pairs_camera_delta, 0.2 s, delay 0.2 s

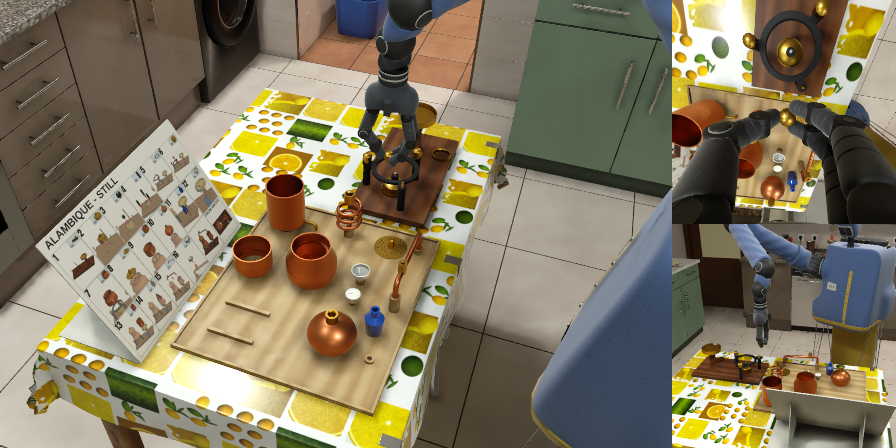R 113 -158 1437, -1 74 67, 97 18 -19, 9, tips 0 -15 176, 15 16 178, -15 16 178. Base. Camera 1046, 0 -74 -67

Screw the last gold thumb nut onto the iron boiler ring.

position x=+34 y=+4 z=+22 rotation rx=-0.1 ry=+1.5 rz=+0.7 grip=-9 thumb thumb_x=+0 thumb_y=+10 thumb_z=-4 index index_x=+0 index_y=-9 index_z=-3 middle middle_x=+0 middle_y=-9 middle_z=-3
